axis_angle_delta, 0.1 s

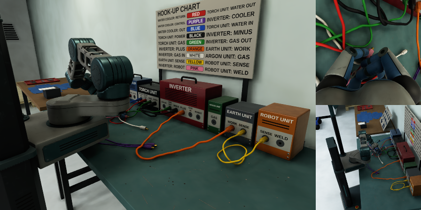R 431 125 26, 39 -57 -72, -83 -56 0, 8, tips 0 -11 158, -12 0 129, 0 16 156, 23 0 97. Base. Camera -305 -677 391, 76 58 -28, 60 -80 -2

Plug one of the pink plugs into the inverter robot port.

position: 0.2 -0.3 0.0; gripper: 0.0; thumb: 0.0 0.9 -0.5; index: 0.0 0.0 0.0; middle: 0.0 -1.0 -0.5; ring: 0.0 0.0 0.2
base: -0.1 0.0 0.5
